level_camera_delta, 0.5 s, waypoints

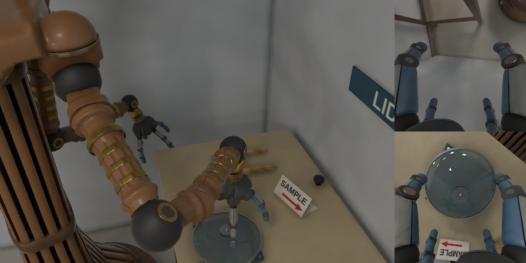R 71 1000 944, 0 100 0, 6 0 100, 195, tips 0 -110 179, 110 0 179, 0 109 179, -109 0 179. L -271 1209 1654, 33 94 8, -51 25 -82, 195, tips 0 110 179, 110 0 179, 0 -110 179, -110 0 179. Base. Camera 1911, -3 57 82, 100 5 0

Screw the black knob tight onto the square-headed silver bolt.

R561458547502482492464t500517500i477500500m500476500r523500500 L500500500500500500500 B500500500
